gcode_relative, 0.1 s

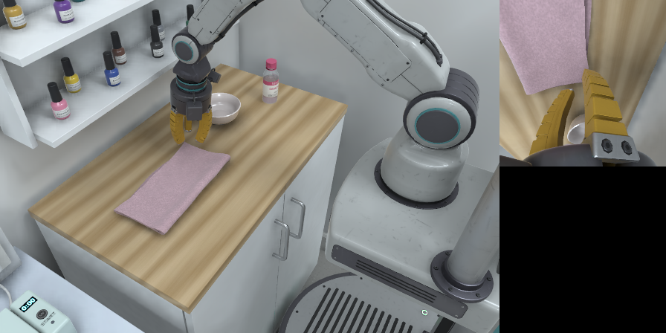R 558 60 861, 14 2 -99, 96 24 14, 31. Camera 19 666 1505, 38 -62 -68, -85 -53 0

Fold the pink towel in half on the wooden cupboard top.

G91 G1 X-11.6 Y0.1 Z16.5 A0.0 B0.0 C0.0 S30.6
